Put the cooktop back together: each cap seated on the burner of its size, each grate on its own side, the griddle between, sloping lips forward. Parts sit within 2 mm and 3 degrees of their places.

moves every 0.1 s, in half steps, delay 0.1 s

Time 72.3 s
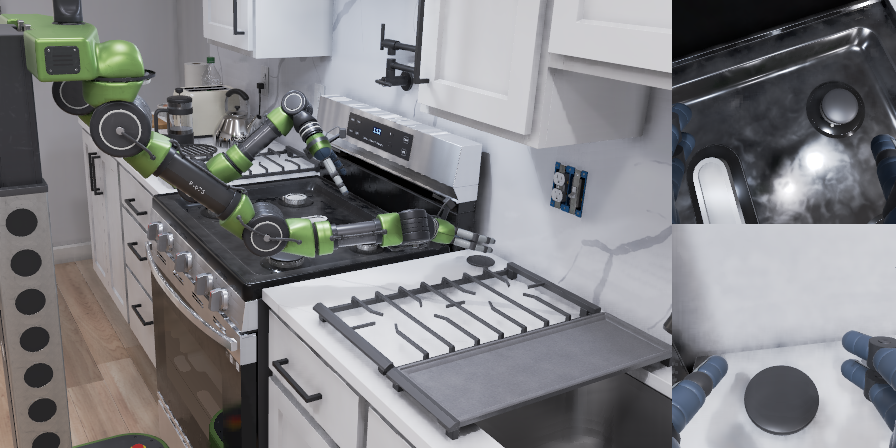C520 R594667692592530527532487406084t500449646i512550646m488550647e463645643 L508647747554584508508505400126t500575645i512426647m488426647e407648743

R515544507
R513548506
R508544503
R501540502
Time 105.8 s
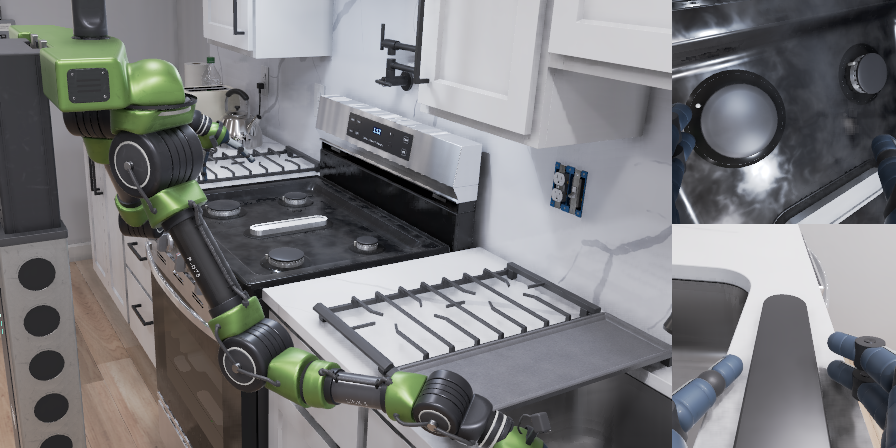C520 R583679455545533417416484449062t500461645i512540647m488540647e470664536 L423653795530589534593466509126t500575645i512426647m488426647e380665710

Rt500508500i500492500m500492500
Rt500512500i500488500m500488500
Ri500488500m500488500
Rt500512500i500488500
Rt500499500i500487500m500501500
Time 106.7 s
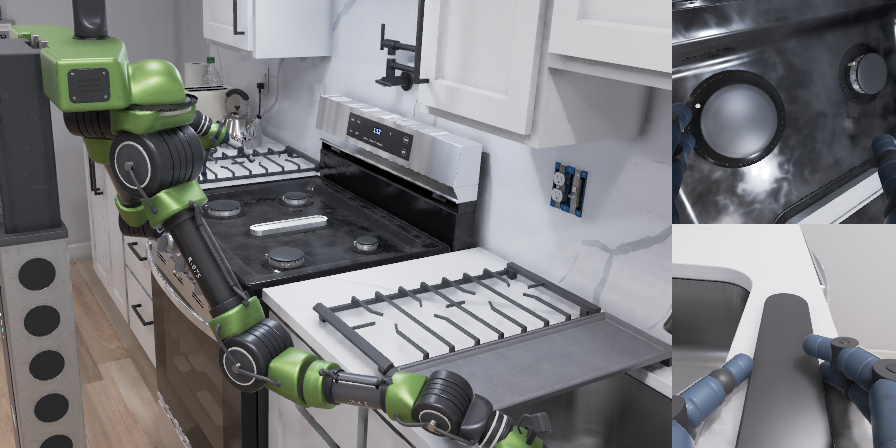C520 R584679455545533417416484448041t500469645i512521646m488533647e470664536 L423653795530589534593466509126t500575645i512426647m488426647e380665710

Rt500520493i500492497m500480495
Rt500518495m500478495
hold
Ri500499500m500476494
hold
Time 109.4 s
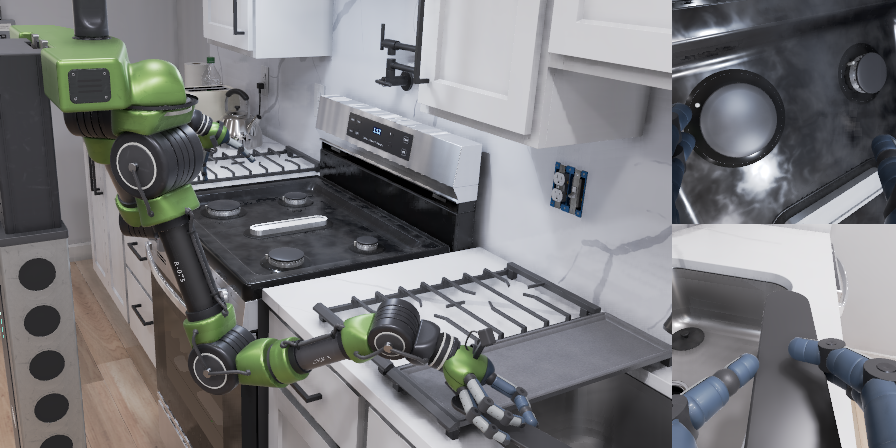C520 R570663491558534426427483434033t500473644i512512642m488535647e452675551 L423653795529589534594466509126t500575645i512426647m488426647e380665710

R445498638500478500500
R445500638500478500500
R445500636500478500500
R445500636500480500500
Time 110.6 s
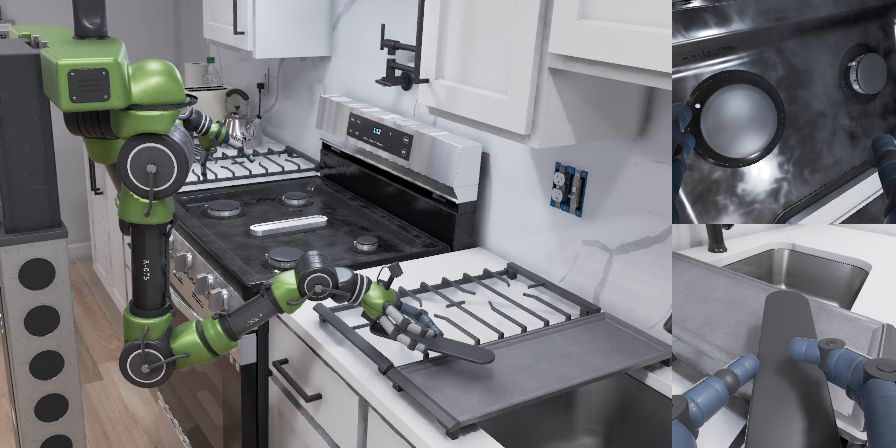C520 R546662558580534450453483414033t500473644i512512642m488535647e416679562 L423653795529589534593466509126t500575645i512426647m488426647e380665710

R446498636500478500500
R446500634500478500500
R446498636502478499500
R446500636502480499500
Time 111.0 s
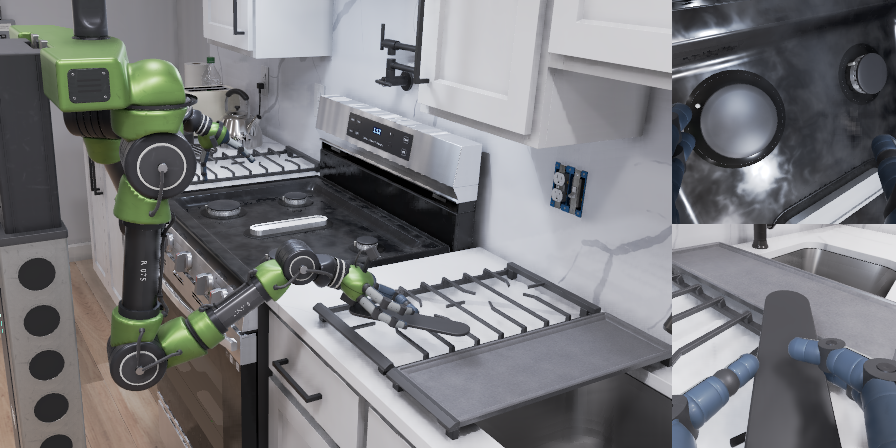C520 R538663580585534459463483409033t500473644i512512642m488535647e412679558 L423653795529589534593466509126t500575645i512426647m488426647e380665710

R446498636502480499500
R446500636500478500500
R446498636500478500500
R446500636500478500500t500515496i500501501
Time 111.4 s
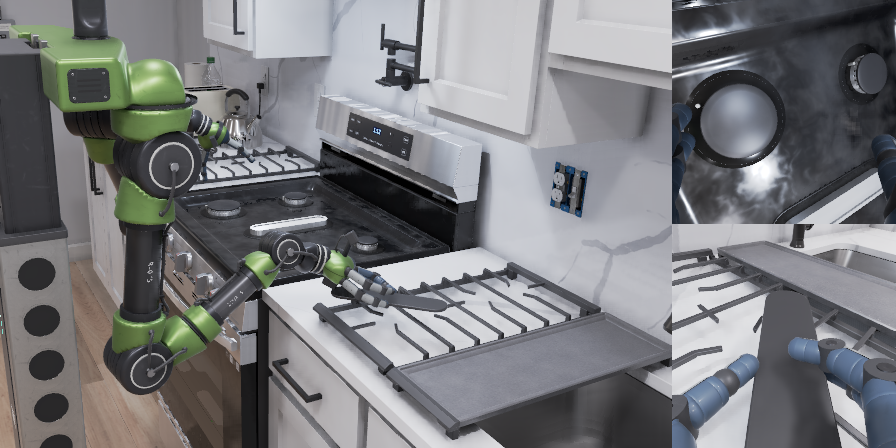C520 R529663602589534469473483405033t500473644i512512642m488535647e414679554 L423653795529589534593466509126t500575645i512426647m488426647e380665710

R446498636500478500500
R446498634501478502500
R446498636501478502500
R446498634500478500500
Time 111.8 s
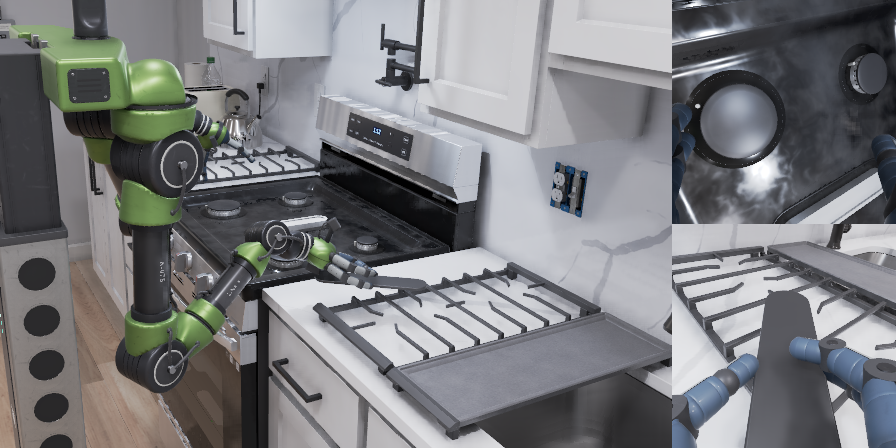C520 R521663624592534480485483403034t500473644i512513643m488535647e420679557 L423653795529589534593466509126t500575645i512426647m488426647e380665710

R446498636500478500500
R446498634500478500500
R448498633500478500500
R448498633501478502500
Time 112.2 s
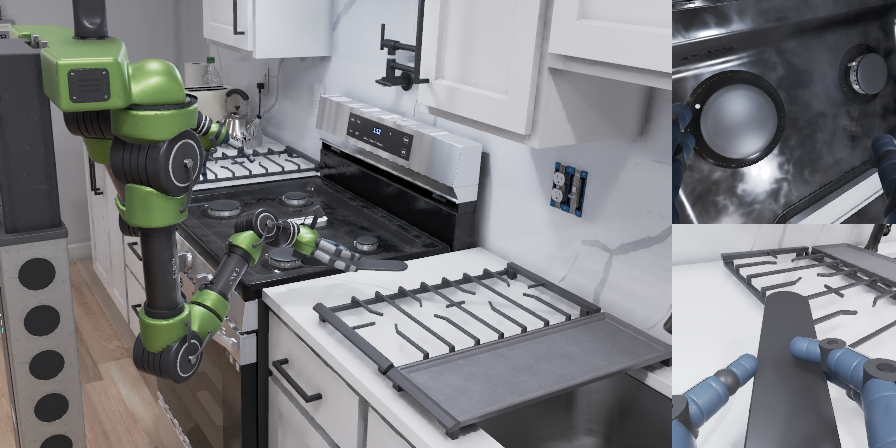C520 R513663647594534490496483402034t500473644i512513643m488535647e426680565 L423653795529589534593466509126t500575645i512426647m488426647e380665710

R448496633503480501500
R446496636503480501500
R446496636500478500500
R446498634500478500500
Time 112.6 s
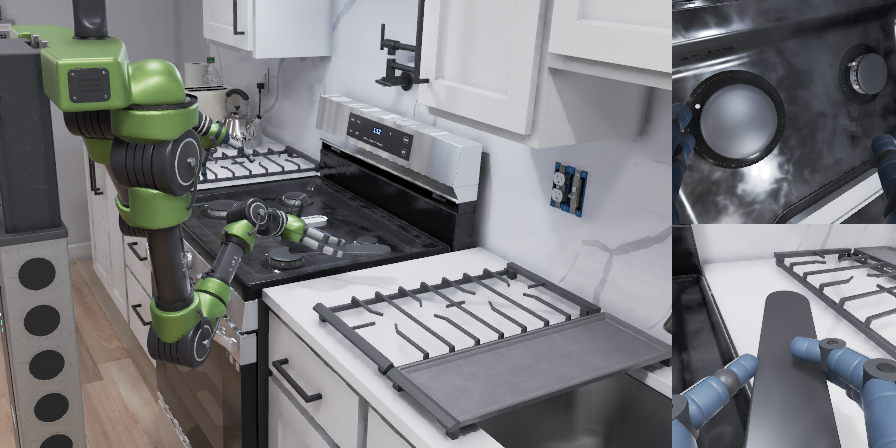C520 R505663669594534501507483402034t500473644i512513643m488535647e429678577 L423653795529589534593466509126t500575645i512426647m488426647e380665710

R448496633500478500500
R448496633502478499500
R448496633500478500500
R448498633501478502500
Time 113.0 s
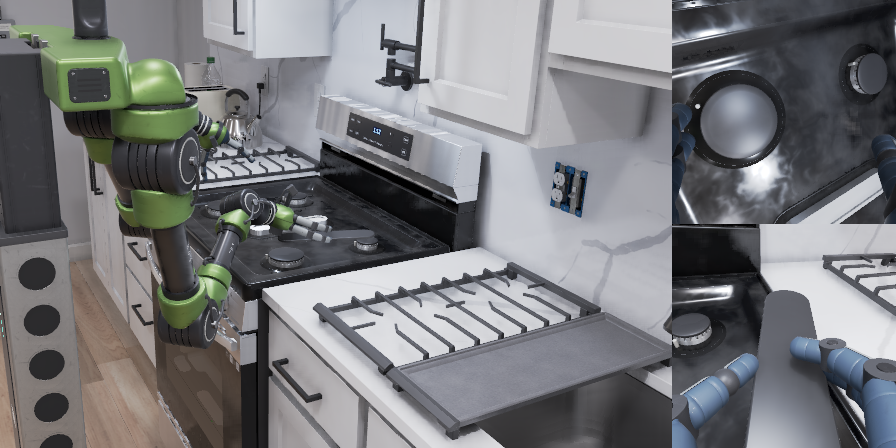C520 R497663691593534511518483403034t500473644i512513643m488535647e431675590 L423653795529589534593466509126t500575645i512426647m488426647e380665710

R448496633501478502500
R448496633501478502500
R448496633502478499500
R448496633502478499500
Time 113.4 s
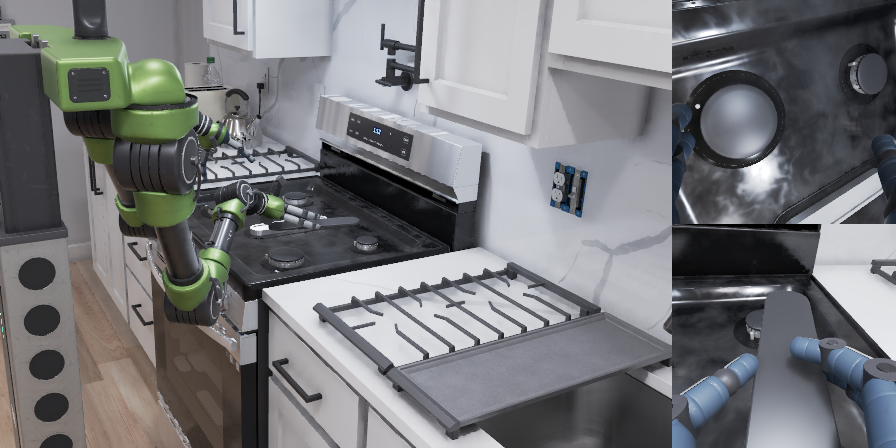C520 R488663713591534522529483406034t500473644i512513643m488535647e431670604 L423653795529589534593466509126t500575645i512426647m488426647e380665710

R448496633500478500500
R448496633501478502500
R448496633501478502500
R449504631501478502500
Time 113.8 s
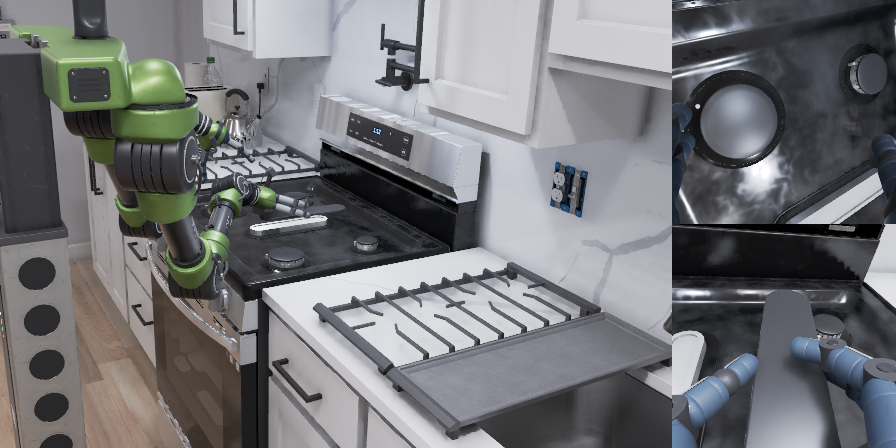C520 R480663736588534532539483410034t500473644i512513643m488535647e430662618 L423653795529589534593466509126t500575645i512426647m488426647e380665710

R455528618500482500500
R462554598500486500500
R472570568500490500500
R482568543
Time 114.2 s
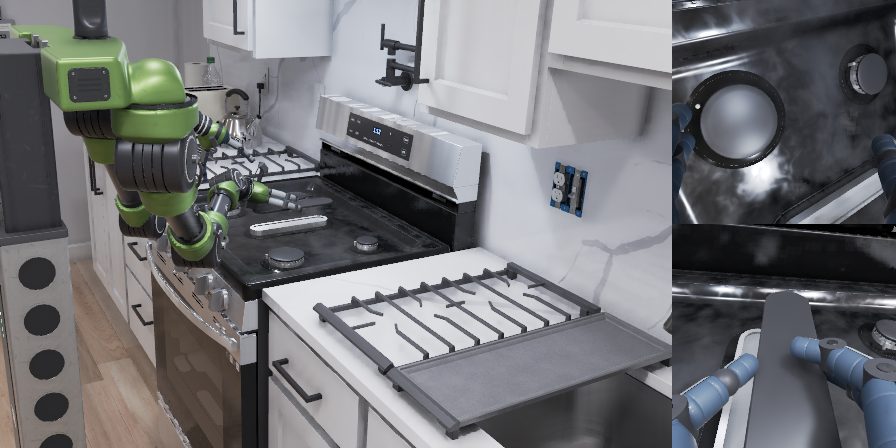C520 R473667756585534540548483414034t500473644i512513643m488535647e429650632 L423653795529589534593466509126t500575645i512426647m488426647e380665710

R491546521
hold
R497506499
hold
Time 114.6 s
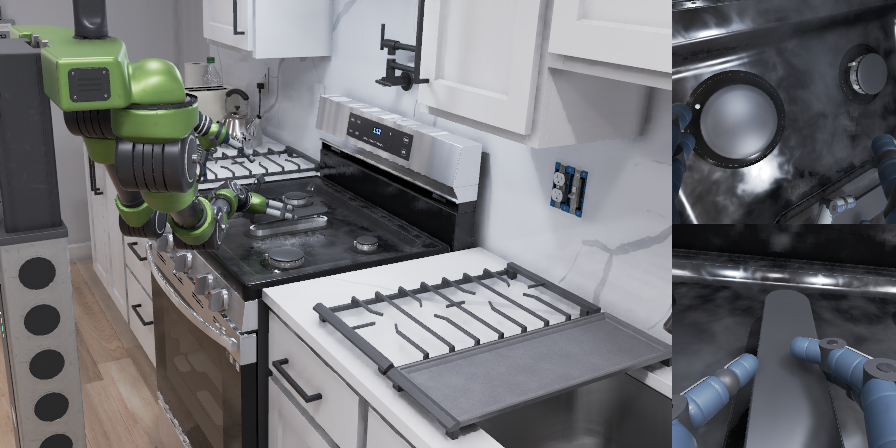C520 R470676762584534542550483415034t500473644i512513643m488535647e428643637 L423653795530589534593466509126t500575645i512426647m488426647e380665710

hold
hold
hold
hold
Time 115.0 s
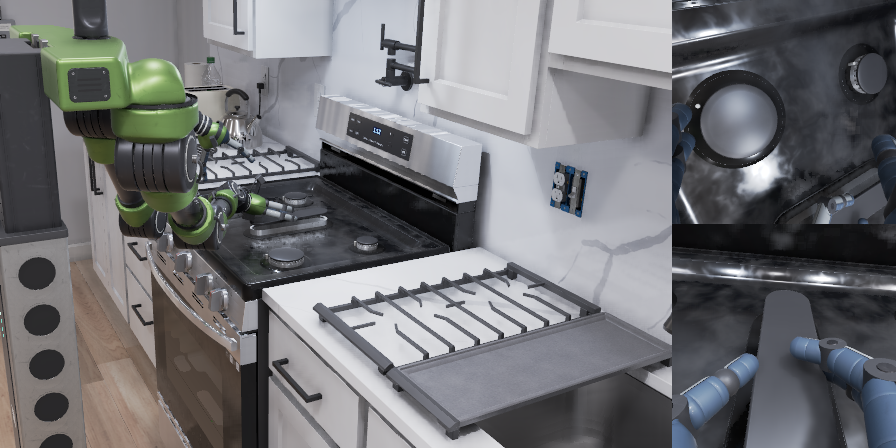C520 R470676762584534542550483415034t500473644i512513643m488535647e428643637 L423653795530589534593466509126t500575645i512426647m488426647e380665710

R500494494
hold
R500494494
hold
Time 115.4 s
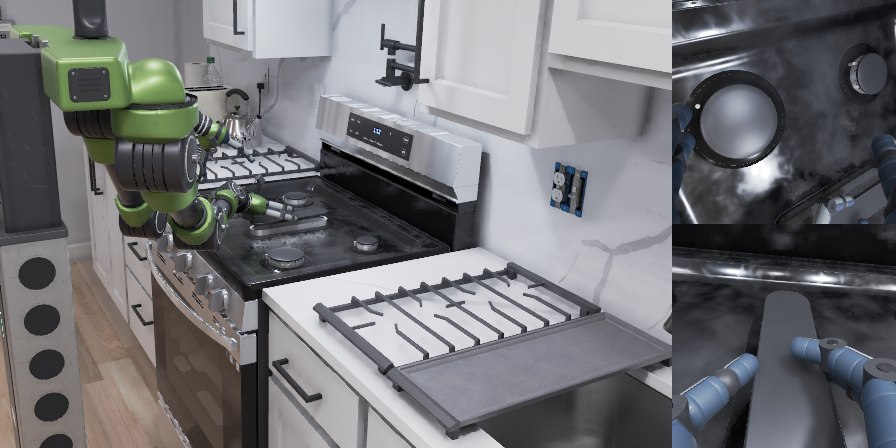C520 R470676762584534542550483415034t500473644i512513643m488535647e428644637 L423653795530589534593466509126t500575645i512426647m488426647e380665710

hold
R501504497502502499500t500515497m500475493
R502512499
R500518500
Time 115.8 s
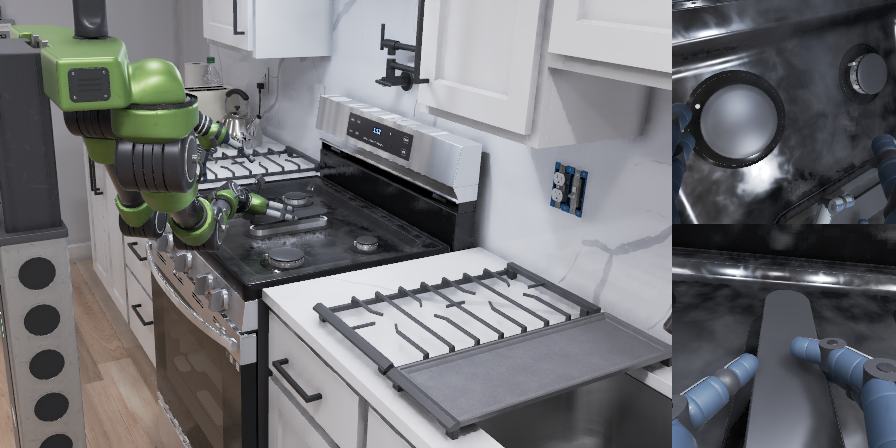C520 R471676762584534542550483415034t500473645i512513643m488535647e428644637 L423653795530589534593466509126t500575645i512426647m488426647e380665710

R499518498500502500500
R497516497
R493510494
R490506491
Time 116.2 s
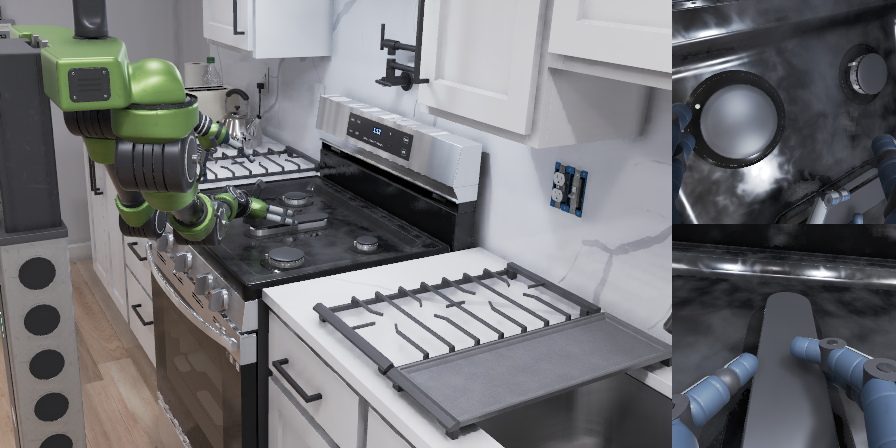C520 R471680762584534542549483414034t500472645i512513643m488535647e428641639 L423653795530589534593466509126t500575645i512426647m488426647e380665710

R489506489
hold
hold
hold
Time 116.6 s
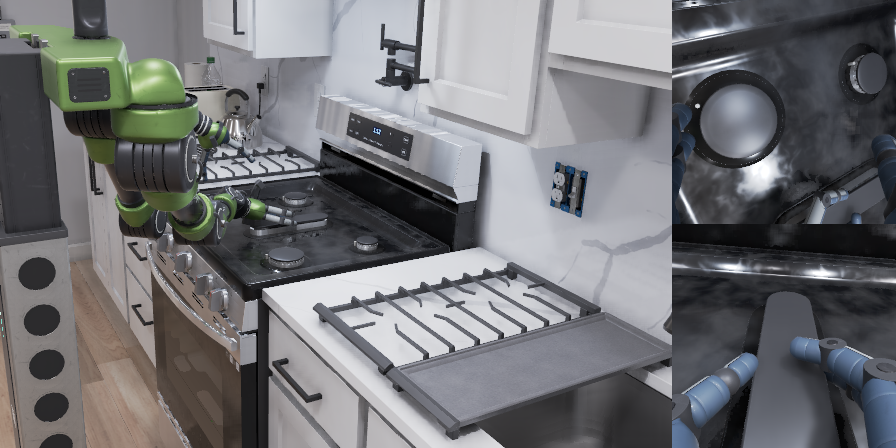C520 R470680762585533542549483414034t500472645i512513643m488535647e428641638 L423653795530589534593466509126t500575645i512426647m488426647e380665710

hold
hold
hold
R505506496498496501500
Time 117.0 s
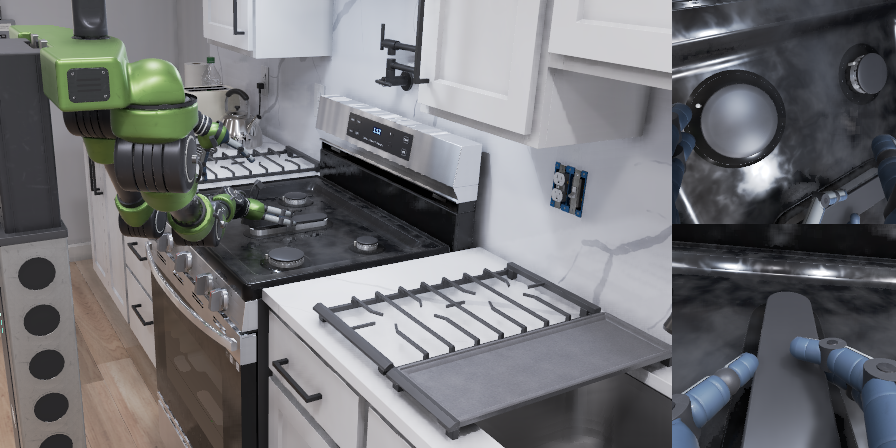C520 R470680762585533542549483414034t500473645i512513643m488535647e428642638 L423653795530589534593466509126t500575645i512426647m488426647e380665710

R512506498498494501500
R513504500
R509504501
R503504501
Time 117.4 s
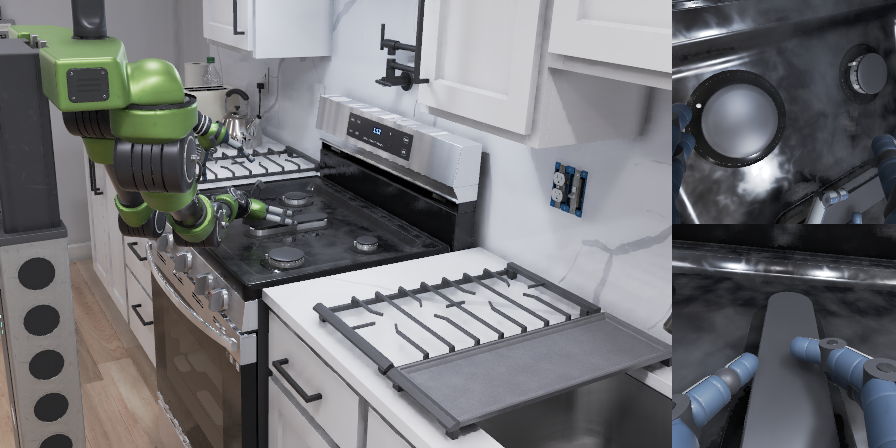C520 R470680762583534543551483416034t500473645i512513643m488535647e428642638 L423653795530589534593466509126t500575645i512426647m488426647e380665710

R496504500
R492504497
R491504493
R489504489
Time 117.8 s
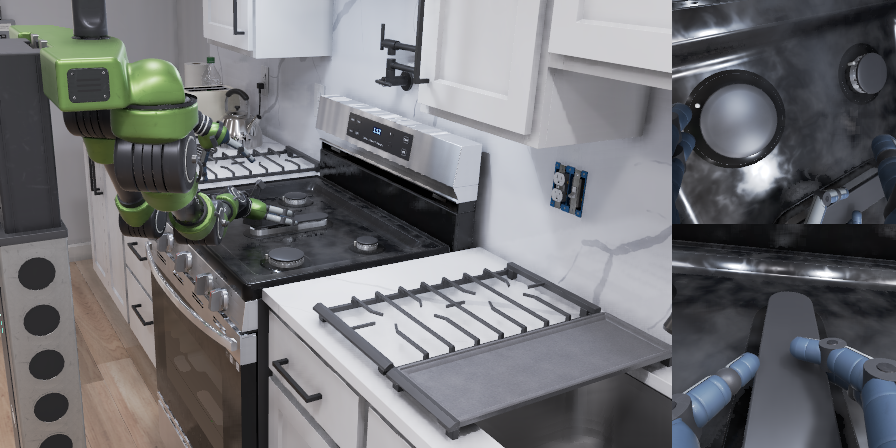C520 R470680763584534543551483416034t500474645i512513643m488536647e429641639 L423653795530589534593466509126t500575645i512426647m488426647e380665710

R491504486
R494504483
R497506482
R500506483
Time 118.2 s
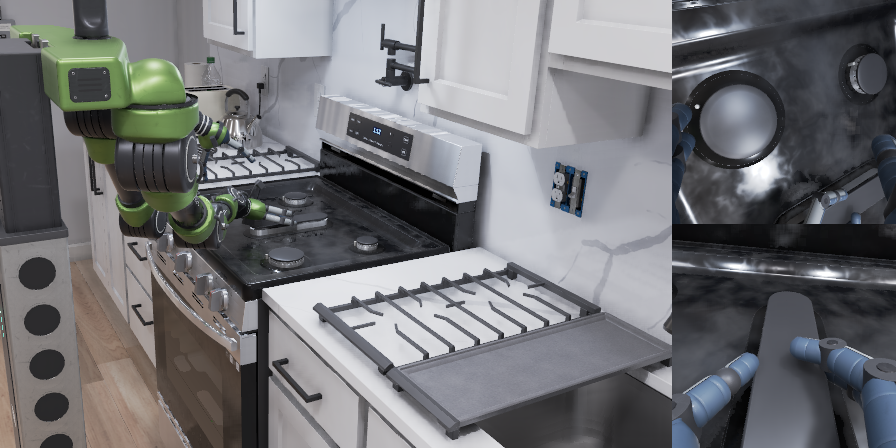C520 R470680762583534544551483416034t500473646i512513643m488535647e428643637 L423653795530589534593466509126t500575645i512426647m488426647e380665710

R503504486
R510502492
R511504496
R512502498
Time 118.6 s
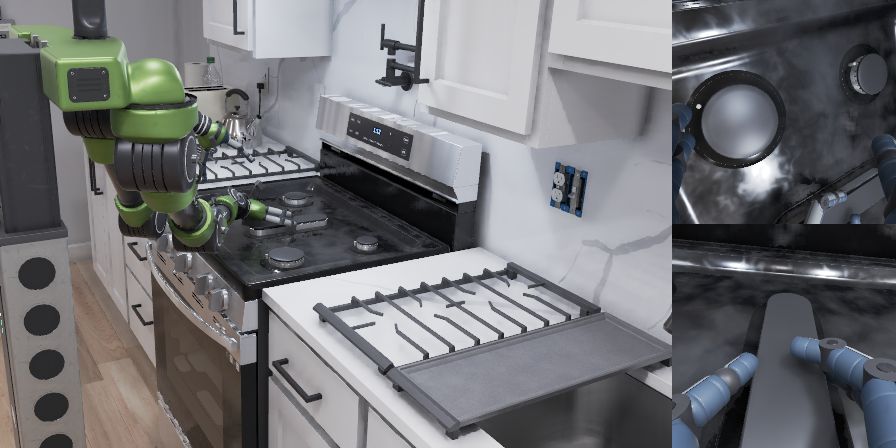C520 R470680761583534544551483416034t500472646i512513643m488534646e428645636 L423653795530589534593466509126t500575645i512426647m488426647e380665710

R511502500500500500500
R506502500
R499502498
R496500495
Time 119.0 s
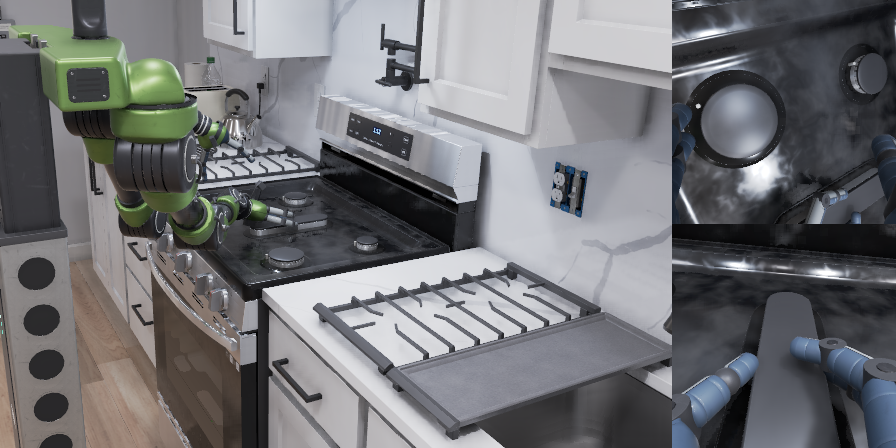C520 R471680762583534544552483416034t500473646i512513643m488535646e429643637 L423653795530589534593466509126t500575645i512426647m488426647e380665710

hold
hold
R499496496500500500500
hold
hold
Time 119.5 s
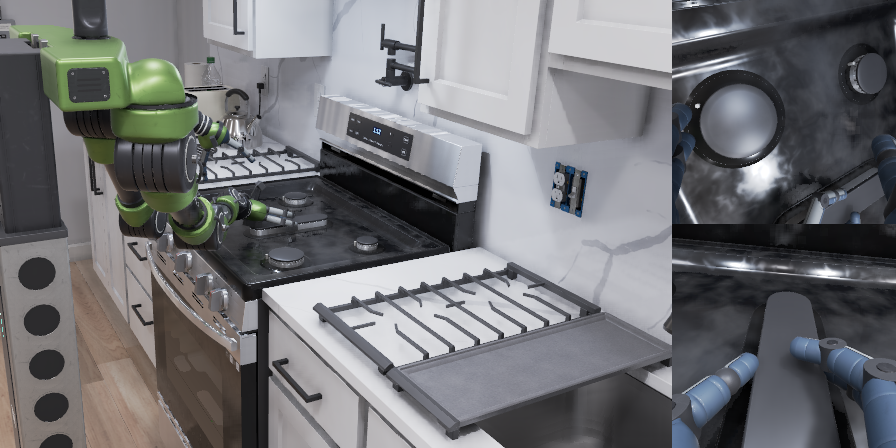C520 R470680762583534544552483416034t500473646i512513643m488535647e429643637 L423653795530589534593466509126t500575645i512426647m488426647e380665710

hold
Rt500513496m500479495
Rt500506499m500491499
Rt500499500m500501500
Rt500498500i500502500m500502500
R500498496t500497500i500504500m500502500
Rt500496500i500505501m500503500
Rt500490500i500519502m500509500
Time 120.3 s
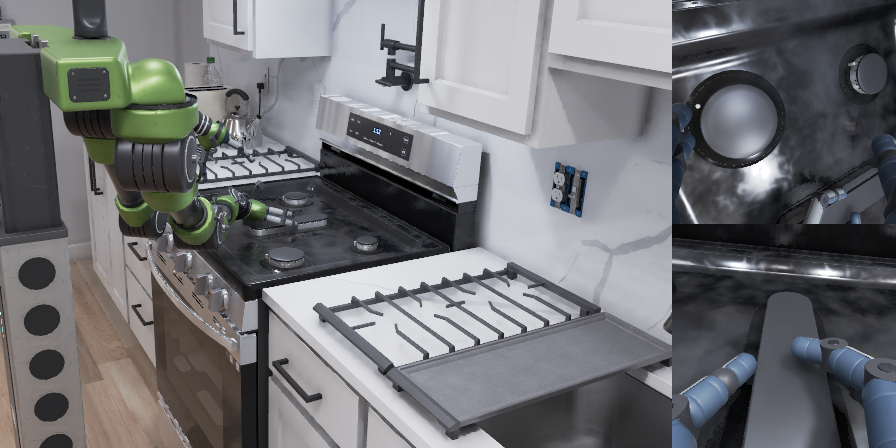C520 R470680762583534544552483416038t500470646i512514643m488538647e429643637 L423653795530589534593466509126t500575645i512426647m488426647e380665710

Ri500520503m500507500
Ri500517502m500503500
Ri500510501m500497500
Rm500495500
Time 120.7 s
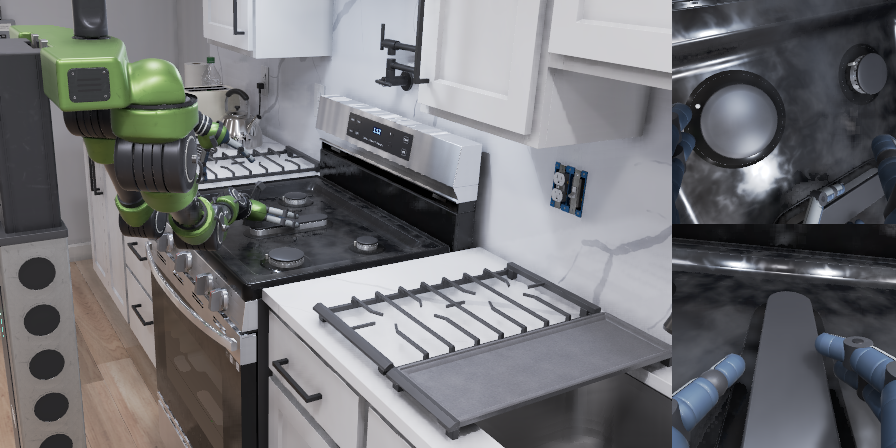C520 R470681762583534544552483416060t500462646i512533646m488544647e429643637 L423653795530589534593466509126t500575645i512426647m488426647e380665710

Rm500494500
Rm500496500
hold
hold
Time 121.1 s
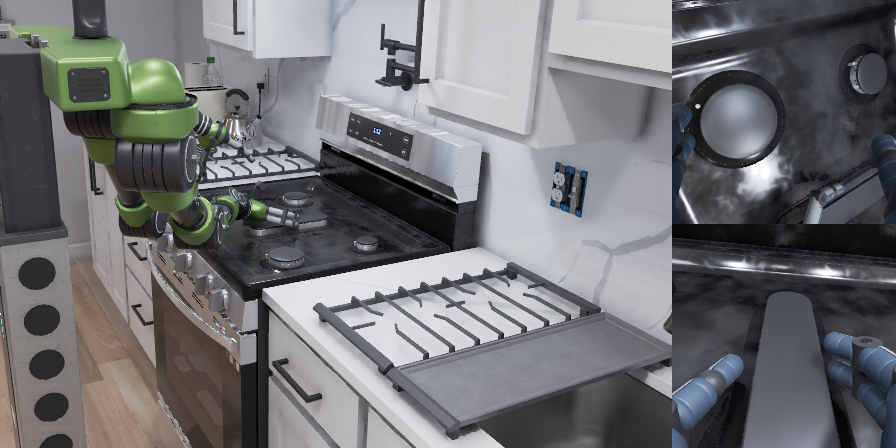C520 R470681762583534544552483416060t500461646i512537646m488539647e429643637 L423653795530589534593466509126t500575645i512426647m488426647e380665710

R499496496 L499496496
R499490496e501488504 L499490496e501492502
R499480496e501478504 L499480496e501482502
R499466496e501466504 L499468498e501470502
R500454496e501454504 L499456498e501458502
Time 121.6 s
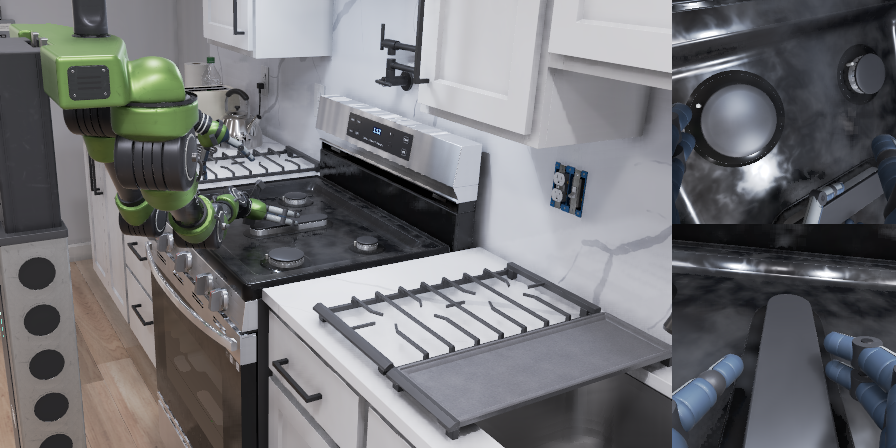C520 R470679762583534544552483416060t500461646i512537646m488538647e429643637 L423651795530589534593466509126t500575645i512426647m488426647e380664710

R500444496e501446502 L499446496e501448502
R500434496e501442502 L499434496e502442506
R500430496e501442502 L499430496e501440508
R499434496e501442502 L499434498e500440506
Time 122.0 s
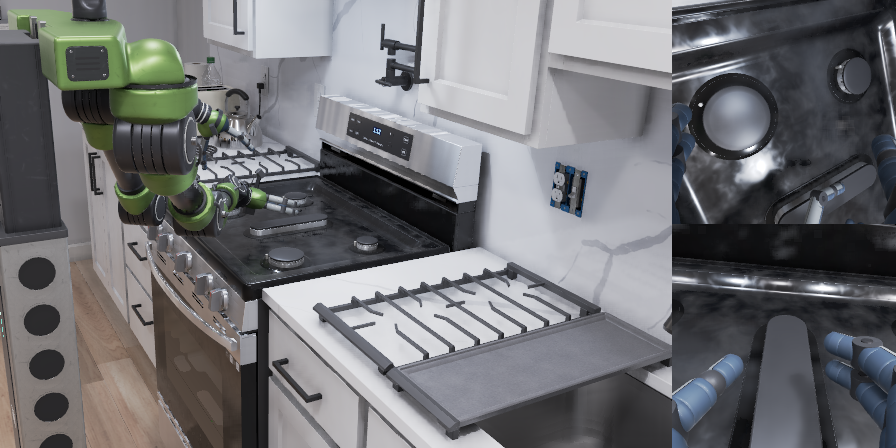C520 R470670762583534544552483416060t500461646i512537646m488538647e429636637 L423643795530589534593466509126t500575645i512426647m488426647e380657710

R499438496e501442502 L499440498e501442504
R499444496e501440504 L500446496e500444500
R499444496e501440504 L500444496e500444500
R500442496e501440502 L500442496e501444502
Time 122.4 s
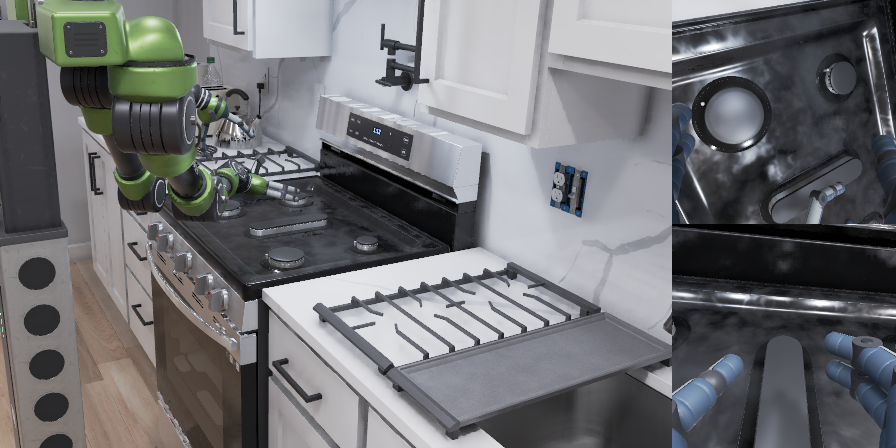C520 R470661762583534544552483416060t500461646i512537646m488538647e429627637 L423633795530589534593466509126t500575645i512426647m488426647e380647711

R500442496e501440502 L499442496e501444502
R500442496e501440504 L499444496e500444500
R498442494e501440504 L499442496e501444502
R499442496e500440504 L499444498e500444500
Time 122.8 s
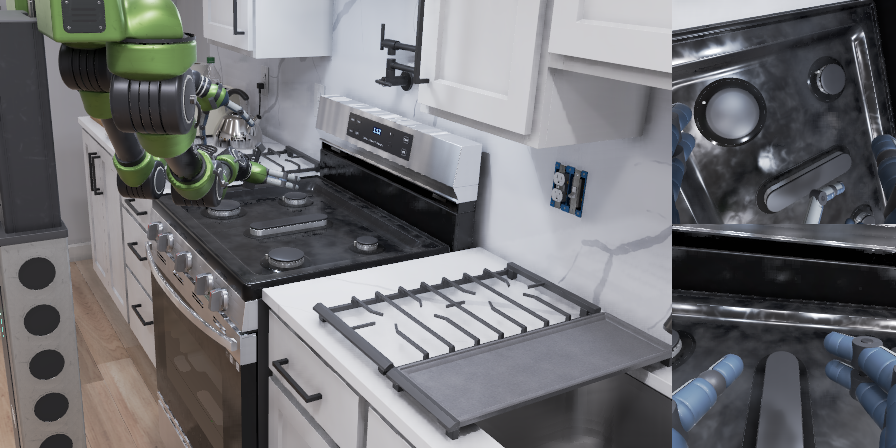C520 R470652762583534544552483416060t500461646i512537646m488538647e429618637 L423624795530589534593466509126t500575645i512426647m488426647e380639711

R499444496e500440504 L499444498e500444500
R500444496e501440504 L499444496e501444502
R500440496e501440504 L499442496e501444502
R500442496e501440504 L499444496e500444500
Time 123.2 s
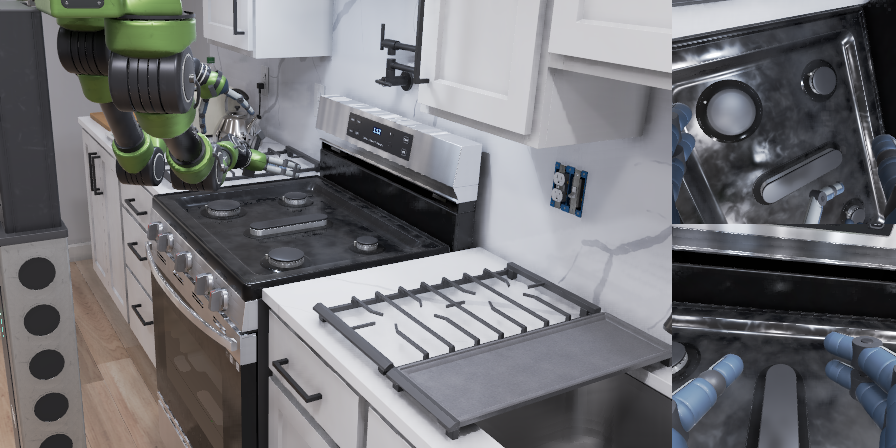C520 R470643762583534544552483416060t500461646i512537646m488538647e429609637 L423616795530589534593466509126t500575645i512426647m488426647e380630711

R498442494e501440504 L499444496e500444500
R498442494e500440504 L499442496e501442502
R499442496e500438504 L499442496e501442502
R500442496e501438504 L499442496e501444502
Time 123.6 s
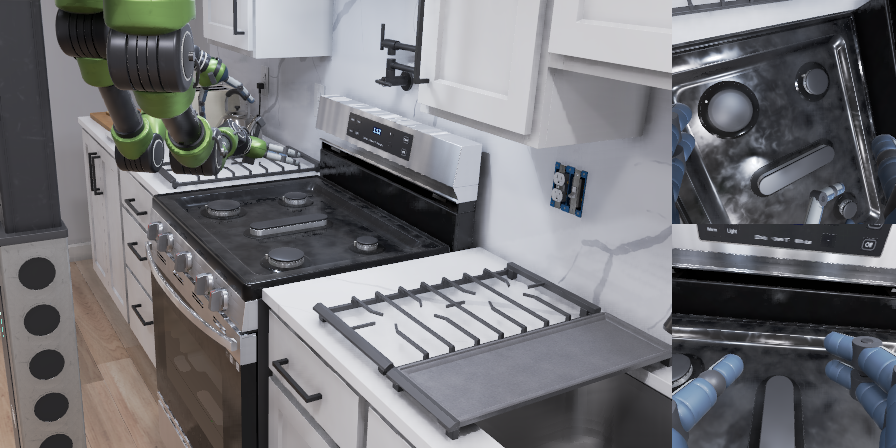C520 R470634762583534544552483416060t500461646i512537646m488538647e429601637 L423607795530589534593466509126t500575645i512426647m488426647e380621710

R500442496e501438504 L499442496e501444502
R500442496e501438504 L499442496e501444502
R498444494e500438504 L499444496e501444502
R498448494e500436506 L499450496e499446498
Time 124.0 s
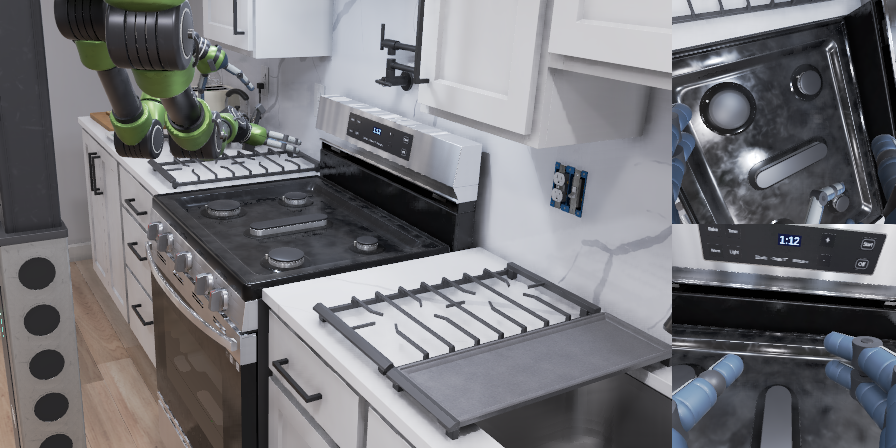C520 R470626762583534544552483416060t500461646i512537646m488538647e429592637 L423598795530589534593466509126t500575645i512426647m488426647e380612710

R499456496e500440506 L499458496e500452496
R500468496e500454506 L500470496e500464496
hold
hold
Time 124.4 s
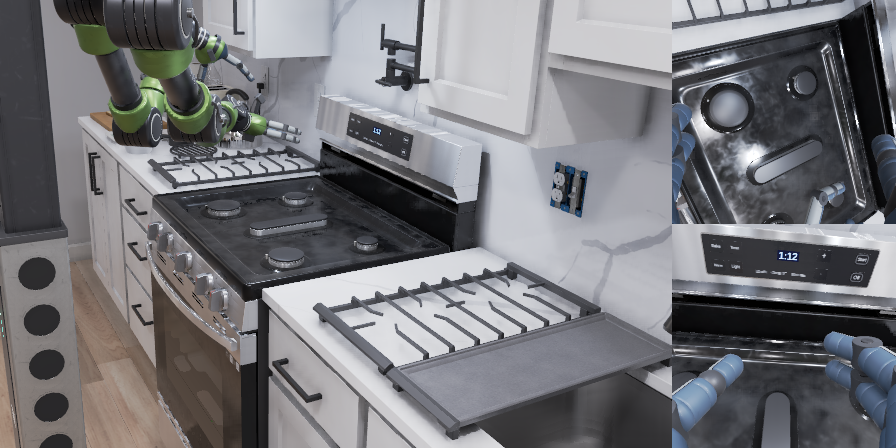C520 R470620762583534544552483416060t500461646i512537646m488538647e429583637 L423592795530589534593466509126t500575645i512426647m488426647e380605710

L499494498
R499496496
hold
hold
R502496493i500502501m500501500 L502498493t500499500i500501500m500501500
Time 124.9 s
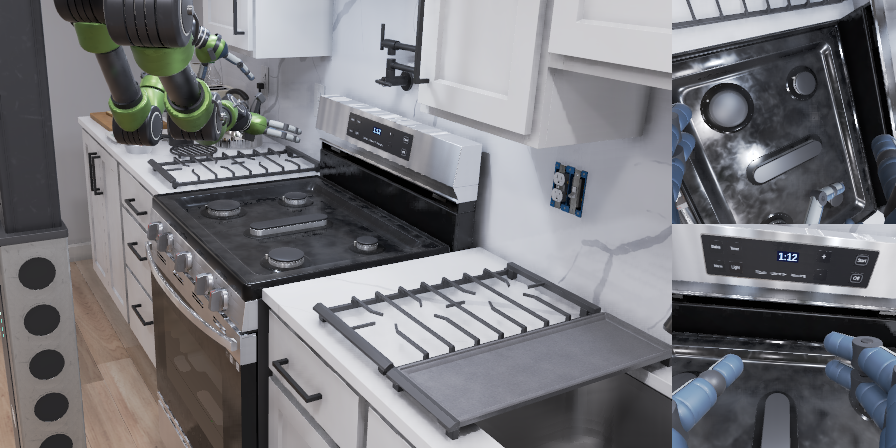C520 R470619762583534544552483416060t500461646i512537646m488538647e429582637 L423591795530589534593466509126t500575645i512426647m488426647e380604710

R512502481503504507500t500491500i500510501m500509500 L516508479498500501500t500490500i500509500m500509500
R528508466506510515500t500489500i500511500m500511500 L535522463496500500500t500487500i500512500m500512500
R546518446509516524500 L559536441492502501500t500488500i500511500m500511500
R562524432512522532500 L576548424489502500500t500488500i500511500m500511500
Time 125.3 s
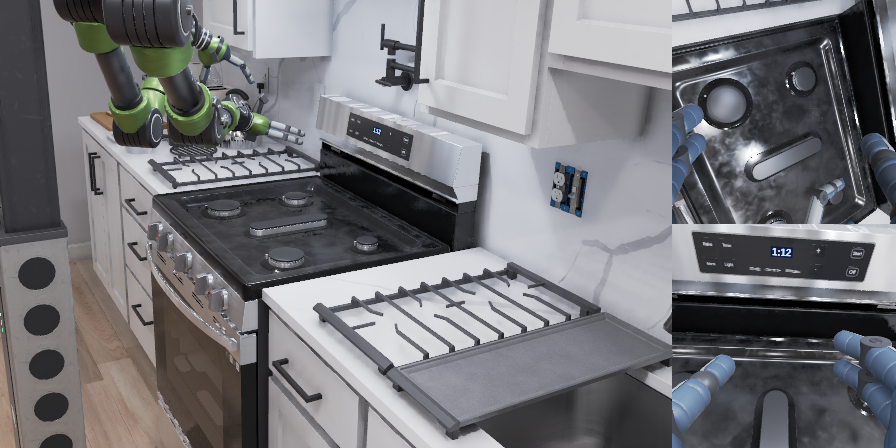C520 R473620760583537542550487414076t500453646i512546647m488546647e429584635 L426594792529590533593466510112t500565646i512436647m488436647e381605708

R571526422513526536500i500502500 L587554414487502500500t500488500i500511500m500511500
R576528418514528537500 L591558408487502500500t500490500i500511500m500511500
R578530417515528539500 L591558408487502500500i500504500m500504500
R578532417513528540500 L591560408487502500500i500502500m500502500
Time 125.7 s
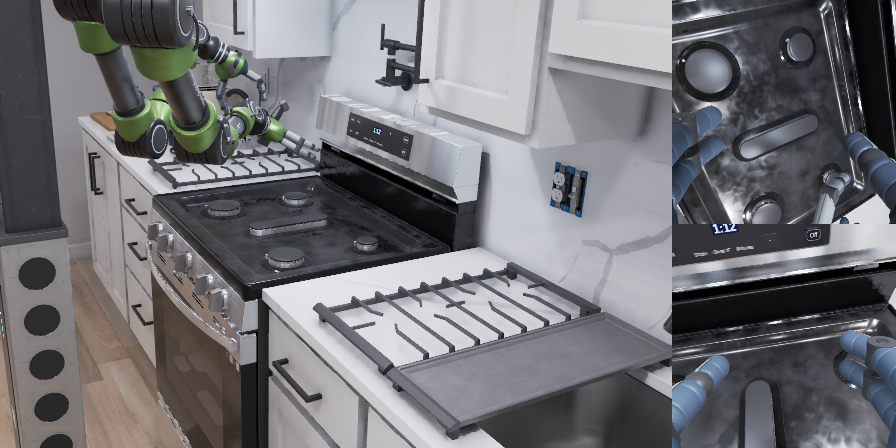C520 R484625748579550534539502408082t500450646i512549647m488549647e433592627 L440602779529592526594467511087t500552646i512448647m488448647e384609699

R580532416514528542500 L592560410485502501500t500494500i500504500m500504500
R579532415513528540500 L592560410485502501500t500486500i500511500m500511500
R579532415516528541500 L591560408485502501500t500497500i500502500m500502500
R579532415515528539500 L591560408487502499500t500504500
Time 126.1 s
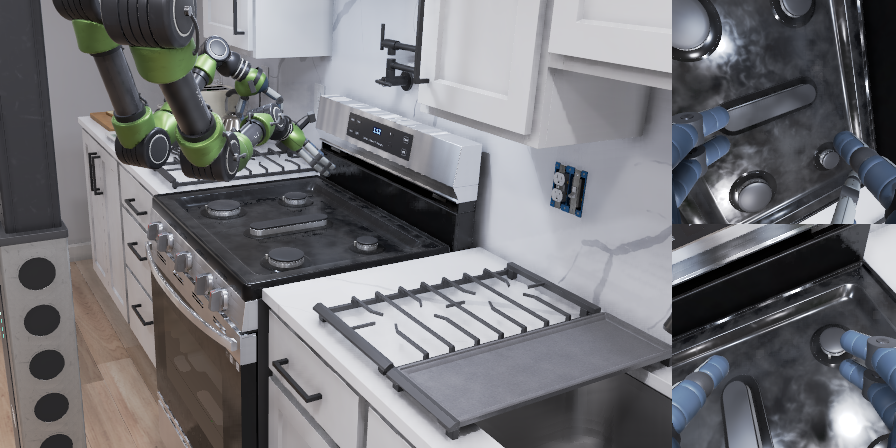C520 R497631735571565527522516404082t500450646i512549647m488549647e439598619 L455613765529594519594469512071t500543646i512454647m488454647e387612689

R579532415515528539500 L591562408487502499500
R579532415513528540500 L591560408487502499500
R580532416514528542500 L591560408487502500500
R580532416516528541500 L594560409487504500500
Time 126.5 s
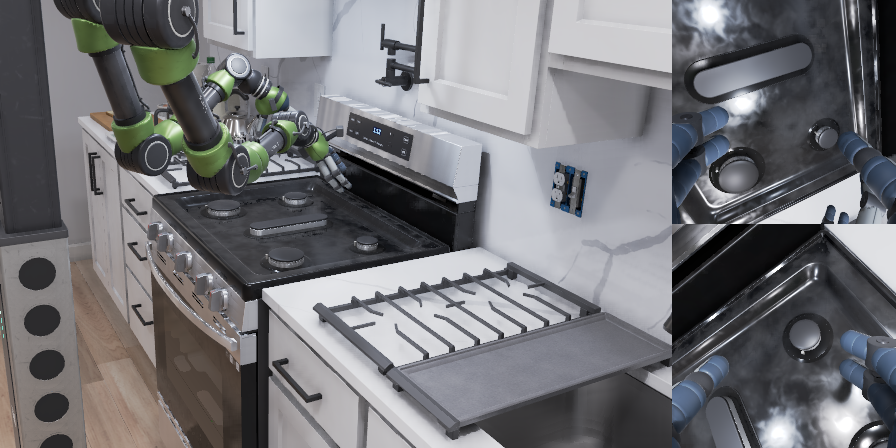C520 R509637721558578523502527404082t500450646i512549647m488549647e444602612 L470623751529595511594470514080t500549646i512452647m488452647e389614682

R582532416515528539500 L594560409487504500500
R581534414515528539500 L592562410487502499500
R581532414513528540500 L591562408487502499500
R579532415514528542500 L591562408487502499500
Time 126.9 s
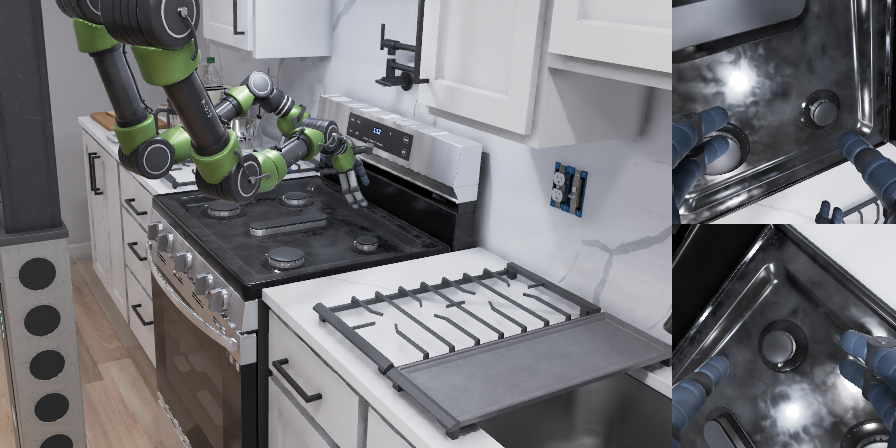C520 R522643708543588522481533408082t500450646i512549647m488549647e449604606 L485633736528596504595472515081t500550646i512452647m488452647e392614678

R579532415513528540500 L591560408485502501500
R581534414515528539500 L591560408485502501500
R581534414515528539500 L591560408487502500500
R581534414515528539500 L592560410487502499500
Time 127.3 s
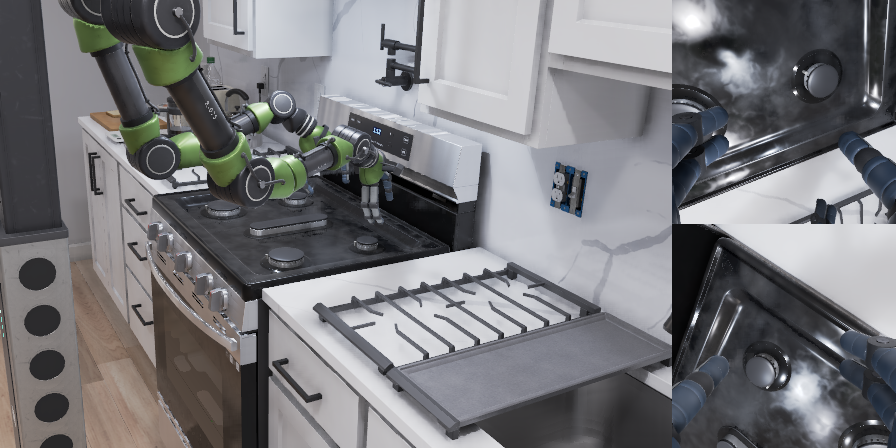C520 R534649695526594524459533415082t500450646i512549647m488549647e456605601 L500643722527596496595474516081t500550646i512451647m488451647e396614676

R578532417513528540500 L590558410487502499500
R572530424512526536500 L587556414487502499500
R559526435509520531500 L572548426489502500500
R545520449508516522500 L557536442
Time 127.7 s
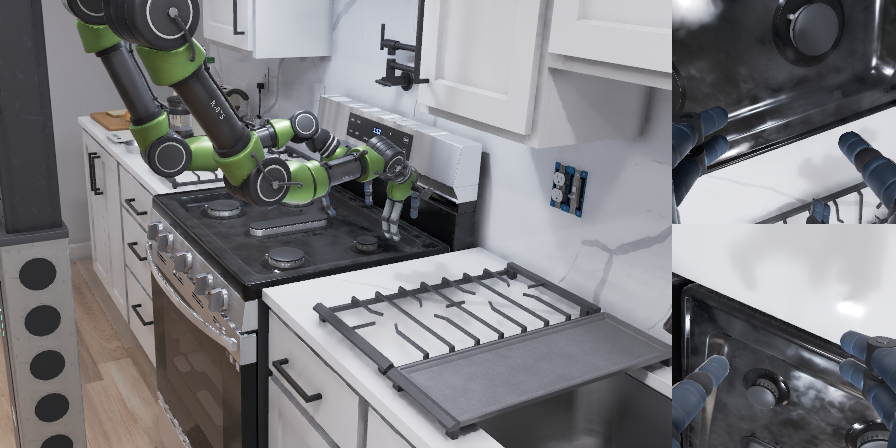C520 R547655682509596528441528425082t500450646i512549647m488549647e464603597 L515653708527596489595475517081t500550646i512451647m488451647e403612675

R527510469506510515500 L533522464496500500500
R511504483
hold
hold
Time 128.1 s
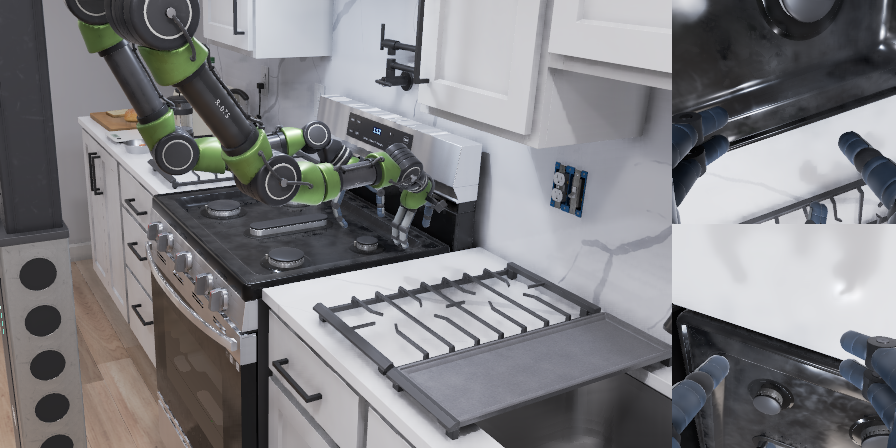C520 R551657677503595531434525429082t500450646i512549647m488549647e468601596 L521657702527595486595476517081t500550646i512451647m488451647e408610674

hold
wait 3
R498500501 L498498501
hold
hold
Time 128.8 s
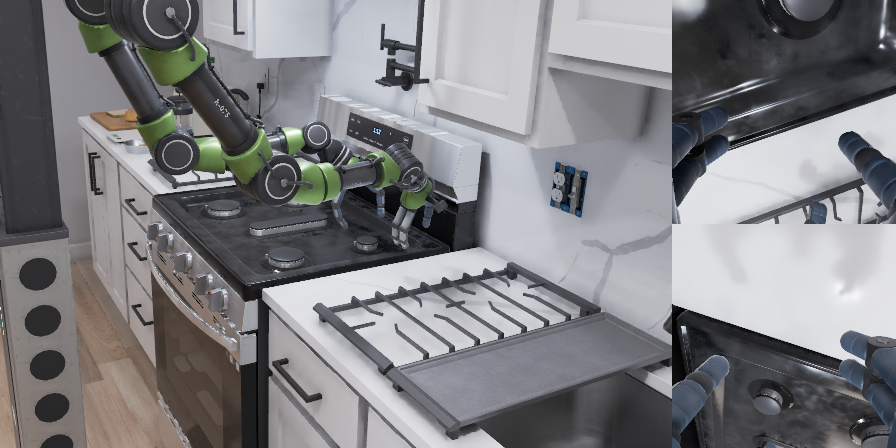C520 R551657677503595531434525429082t500450646i512549647m488549647e469601596 L521657702527595486595475517081t500550646i512451647m488451647e408610674

hold
hold
hold
B499495500
B499485500
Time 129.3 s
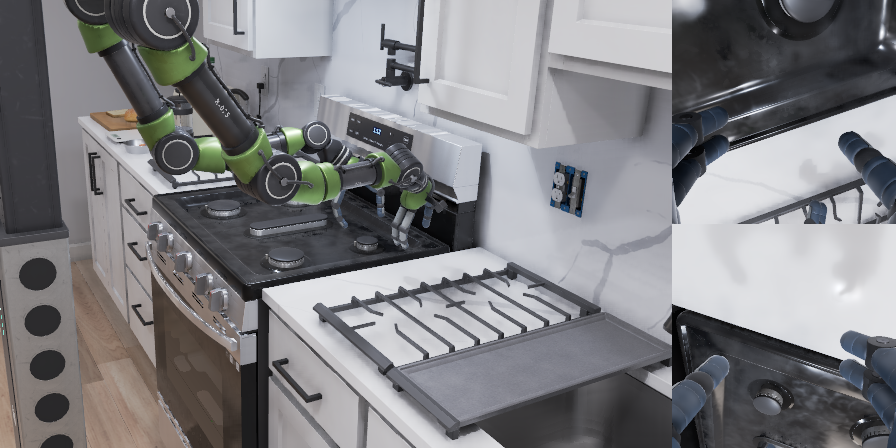C520 R551657678503595531434525429082t500450646i512549647m488549647e469601596 L521657702527595486595475517081t500550646i512451647m488451647e408610674

B498474500
B497465500
B496456500
B495448500
